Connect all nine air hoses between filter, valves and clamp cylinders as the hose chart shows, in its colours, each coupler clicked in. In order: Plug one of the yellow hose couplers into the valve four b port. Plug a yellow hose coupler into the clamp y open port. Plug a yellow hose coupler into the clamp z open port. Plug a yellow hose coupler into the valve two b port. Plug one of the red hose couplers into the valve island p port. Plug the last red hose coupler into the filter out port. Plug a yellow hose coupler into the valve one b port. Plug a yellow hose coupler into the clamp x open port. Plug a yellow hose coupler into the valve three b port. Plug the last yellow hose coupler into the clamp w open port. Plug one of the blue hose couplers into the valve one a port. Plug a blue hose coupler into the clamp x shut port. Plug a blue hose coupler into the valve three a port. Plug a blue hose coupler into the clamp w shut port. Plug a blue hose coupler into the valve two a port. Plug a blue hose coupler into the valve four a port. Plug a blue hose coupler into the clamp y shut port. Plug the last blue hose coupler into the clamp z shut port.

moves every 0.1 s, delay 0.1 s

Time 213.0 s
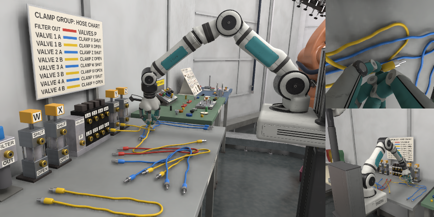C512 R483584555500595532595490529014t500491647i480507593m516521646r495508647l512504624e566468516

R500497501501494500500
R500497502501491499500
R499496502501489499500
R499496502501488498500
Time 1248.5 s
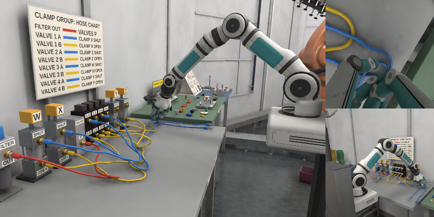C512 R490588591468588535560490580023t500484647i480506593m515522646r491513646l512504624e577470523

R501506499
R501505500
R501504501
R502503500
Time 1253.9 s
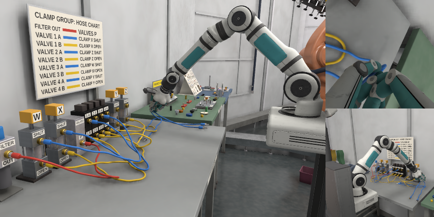C512 R486576589459580543562491578014t500491647i480506593m515522646r493507648l512504624e580464518

R492505500499500498500
R490507500498500498500
R489507500498500498500
R489507500498499498500
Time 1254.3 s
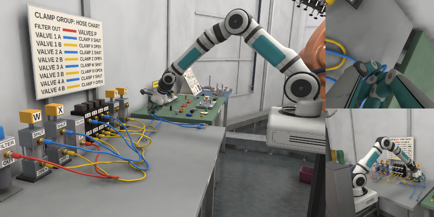C512 R482578589461582541562491578014t500491647i480506593m515522646r493507648l512504624e577467519

R491507500498499498500
R494508500498500498500
R497509500498500498500
R499510500498500498500
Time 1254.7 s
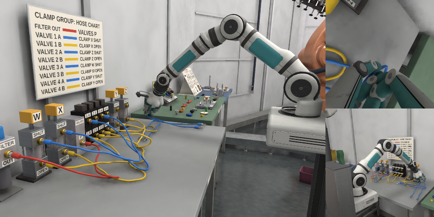C512 R478583589464585538561491579014t500491647i480506593m515522646r493507648l512504624e573473521

R499509500498500498500
R500509500498500498500
R500509500498500498500
R501509500
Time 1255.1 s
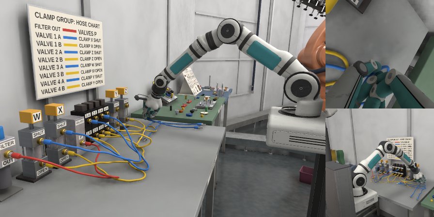C512 R477587589467588535561491579014t500491647i480506593m515522646r493507648l512504624e570477522

R500507500499500499500
R500504500499500499500
R501503500
hold
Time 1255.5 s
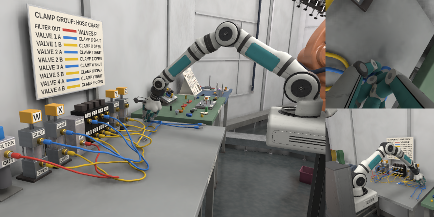C512 R477590589468589534560492579014t500491647i480506593m515522646r493507648l512504624e569479523

hold
hold
Rt500497499r497503499
Rt500492501r496507501
Rt500493500
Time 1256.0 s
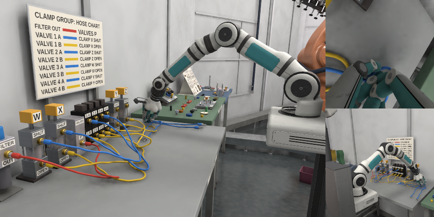C512 R477591589468589534560492579016t500489647i480506593m515522646r492508647l512504624e569479523

Rt500498498r499504499
Rt500502497
hold
hold
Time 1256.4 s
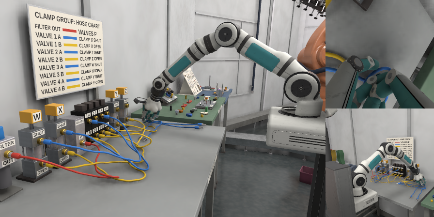C512 R477591589468589534560492579021t500486645i480506593m515522646r491513647l512504624e569479523

Rt500499501
Rt500498502
Rt500497502
hold
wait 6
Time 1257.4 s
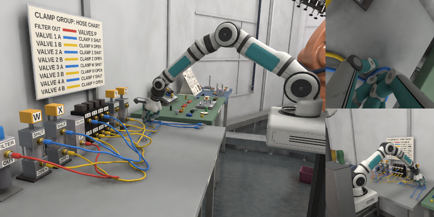C512 R477591589468589534560491579023t500483647i480506593m515522646r491513646l512504624e569479523

R501500500
R501502500
R501503500
R501502500
R501502500
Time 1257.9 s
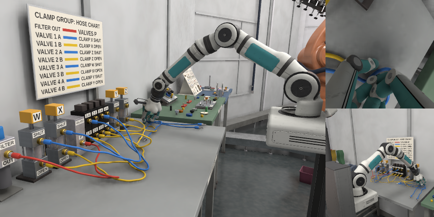C512 R477592589468589534560491579023t500483647i480506593m515522646r491513646l512504624e569479523

R501502499
hold
R501500500
hold
hold
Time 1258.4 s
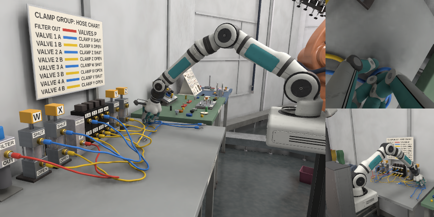C512 R477593589468589534560491579023t500483647i480506593m515522646r491513646l512504624e569480523

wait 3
Rt500510499r505493499
hold
Rr505492498
Rr504494498
hold
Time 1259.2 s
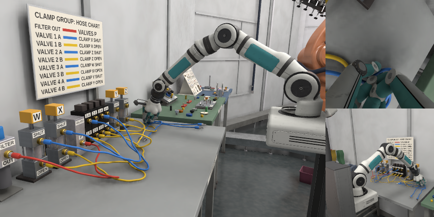C512 R477593589468589534560491579015t500490647i480506593m515522646r494509647l512504624e569480523

Rt500504498
Rt500511493
Rt500514491
hold
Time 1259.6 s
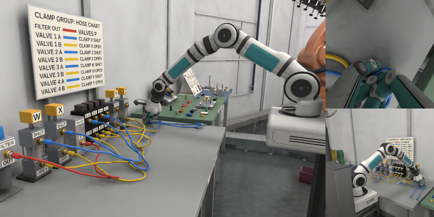C512 R477593589468589534560492579015t500489648i480506593m515522646r494507647l512504624e569480523

Rt500513492
Rt500509494
Rt500506496
Rt500505497
R501496500
R501494500t500513491
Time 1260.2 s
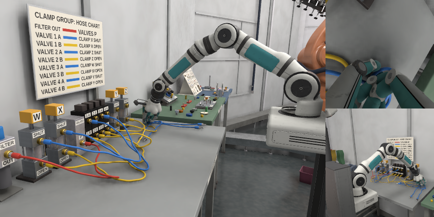C512 R477593589468589534560491579015t500489648i480506593m515522646r494507647l512504624e569480523

R501491500t500510494
R501488500501500501500t500507496
R501484500
R502481499501500502500t500506497
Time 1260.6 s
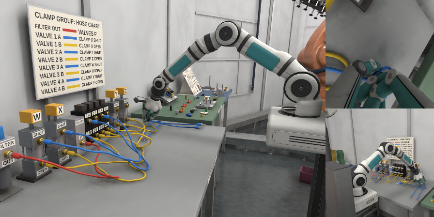C512 R477588589468588534560491579015t500489648i480506593m515522646r494507646l512504624e570477522

R502477499502500503500
R503473499503500504500
R503472499502500504500
R503472499502501503500
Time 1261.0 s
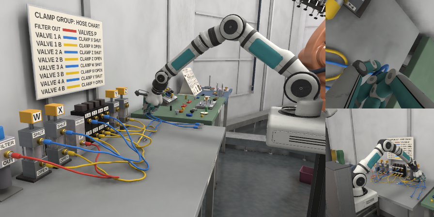C512 R478577589463585537561492579015t500489648i480506593m515522646r494507647l512504624e575470519

R503471499502501503500
R503471499502500504500
R503471499502500504500
R503472499502500503500
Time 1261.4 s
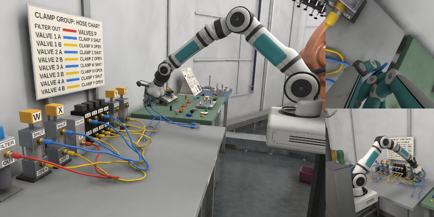C512 R478564588459582540562493578015t500489648i480506593m515522646r494507647l512504624e580463516

R502472499502501504500
R502473498502501504500
R503472497502500504500
R503471498502501504500
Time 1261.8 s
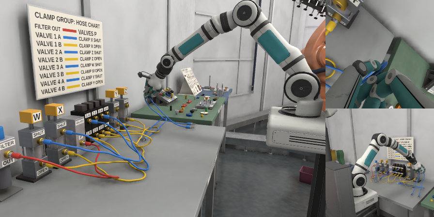C512 R479552587454578543563494578015t500489648i480506593m515522646r494507647l512504624e585458512

R504471498502501504500
R504472498502500504500
R503472498502501504500
R503473499502501504500
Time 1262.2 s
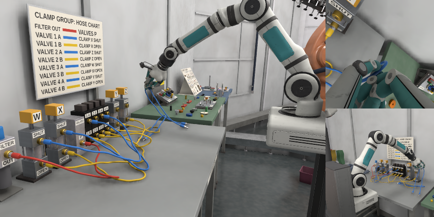C512 R480540586450573546564495577015t500489648i480506593m515522646r494507647l512504624e591453509

R502478499502500503500
R502484499501500502500
R502491499
hold
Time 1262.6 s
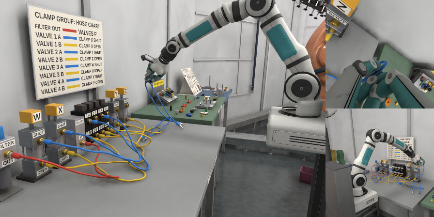C512 R480533586448571548564496576015t500489648i480506593m515522646r494507647l512504624e594451507

hold
hold
R501499500500500501500
R501497500
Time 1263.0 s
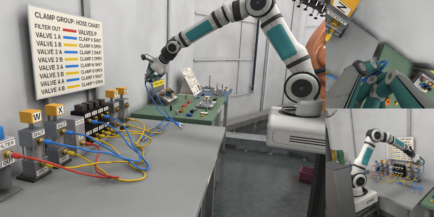C512 R480533586448571548564496577015t500489648i480506593m515522646r494507647l512504624e594451507

R500493501
R499489501500500501500
R498484501
R498480501500501502500
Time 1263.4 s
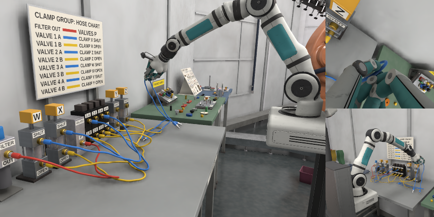C512 R479529586447570548564497577015t500489648i480506593m515522646r494507647l512504624e595451506

R497479500
R497480500501500502500
R497480501
R498479501500500501500
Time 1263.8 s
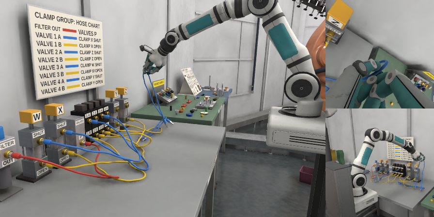C512 R477520587446568549565498576015t500489648i480506593m515522646r494507647l512504624e596450506

R499478500500500502500
R500479498
R502479497499500501500
R503479497499500501500
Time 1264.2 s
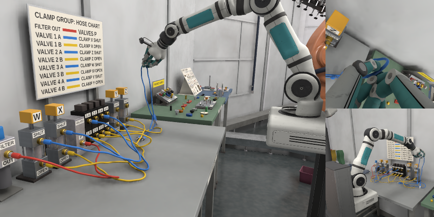C512 R476512586444568548565499576015t500489648i480506593m515522646r494507647l512504624e597449505

R503480497
R503479496499500501500
R503479496
R503481497499500501500
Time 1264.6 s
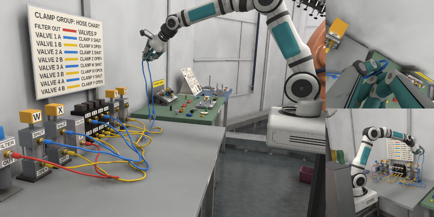C512 R477502584444568547565501576015t500489648i480506593m515522646r494507647l512504624e600447503

R502485497
R502490498500500501500
R502495499
hold
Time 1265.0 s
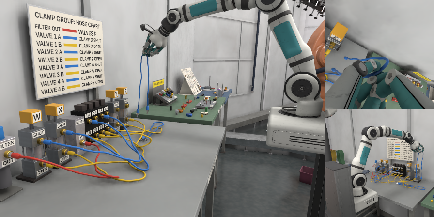C512 R478498583443567547565502576015t500489648i480506593m515522646r494507647l512504624e601447502

hold
hold
hold
hold
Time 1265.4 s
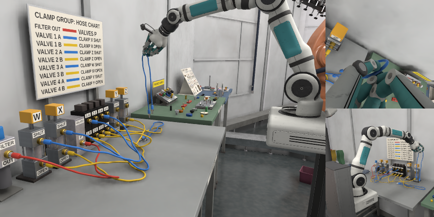C512 R478498583443567547565502576015t500489648i480506593m515522646r494507647l512504624e601447502

hold
hold
hold
hold
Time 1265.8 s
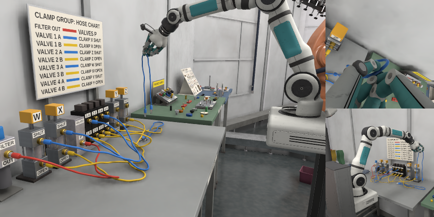C512 R478498583443567547565502576015t500489648i480506593m515522646r494507647l512504624e601447502

hold
hold
hold
hold
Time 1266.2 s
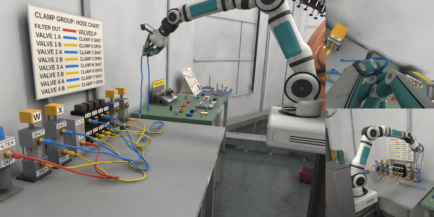C512 R478498583443567547565502576015t500489648i480506593m515522646r494507647l512504624e601447502

hold
hold
hold
hold
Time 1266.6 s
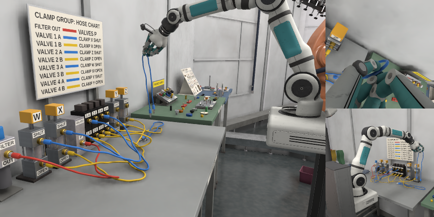C512 R478498583443567547565502576015t500489648i480506593m515522646r494507647l512504624e601447502

hold
hold
hold
hold
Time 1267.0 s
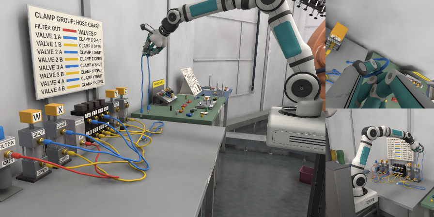C512 R478498583443567547565502576015t500489648i480506593m515522646r494507647l512504624e601447502

hold
hold
hold
hold
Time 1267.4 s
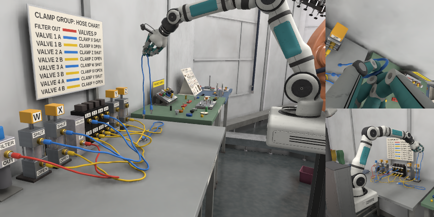C512 R478498583443567547565502576015t500489648i480506593m515522646r494507647l512504624e601447502

hold
hold
hold
hold
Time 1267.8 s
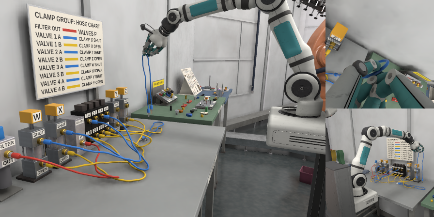C512 R478498583443567547565502576015t500489648i480506593m515522646r494507647l512504624e601447502

hold
hold
hold
hold
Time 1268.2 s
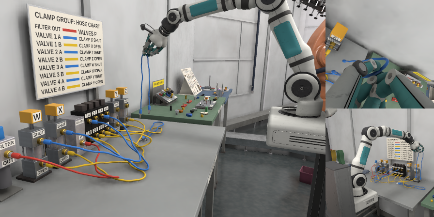C512 R478498583443567547565502576015t500489648i480506593m515522646r494507647l512504624e601447502

hold
hold
hold
hold
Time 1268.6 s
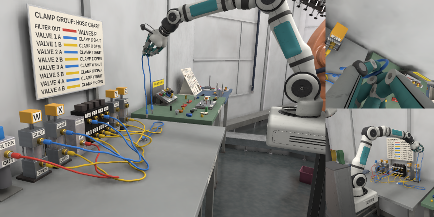C512 R478498583443567547565502576015t500489648i480506593m515522646r494507647l512504624e601447502

hold
hold
hold
hold
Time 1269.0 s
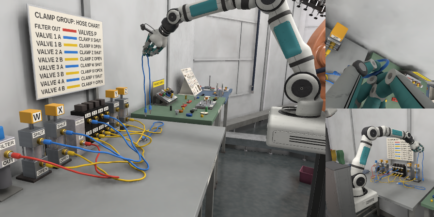C512 R478498583443567547565502576015t500489648i480506593m515522646r494507647l512504624e601447502

hold
hold
hold
hold
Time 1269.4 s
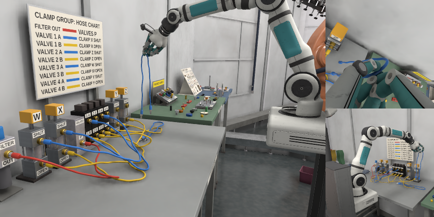C512 R478498583443567547565502576015t500489648i480506593m515522646r494507647l512504624e601447502

hold
hold
hold
hold
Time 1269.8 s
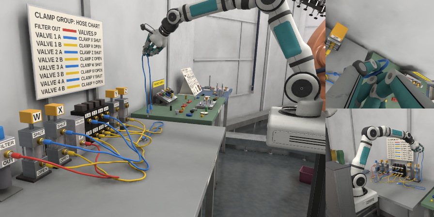C512 R478498583443567547565502576015t500489648i480506593m515522646r494507647l512504624e601447502

hold
hold
hold
hold
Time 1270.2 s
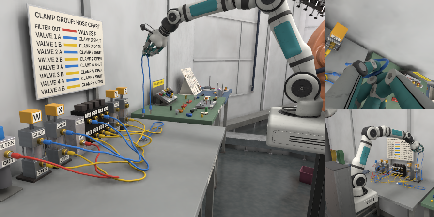C512 R478498583443567547565502576015t500489648i480506593m515522646r494507647l512504624e601447502

hold
hold
hold
hold
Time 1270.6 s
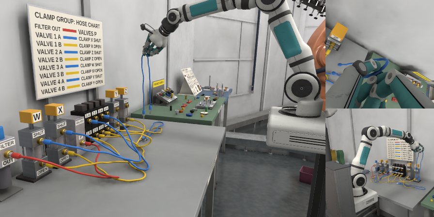C512 R478498583443567547565502576015t500489648i480506593m515522646r494507647l512504624e601447502

hold
hold
hold
hold
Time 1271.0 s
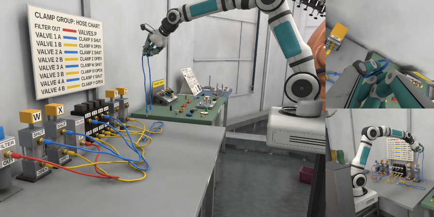C512 R478498583443567547565502576015t500489648i480506593m515522646r494507647l512504624e601447502

hold
hold
hold
hold
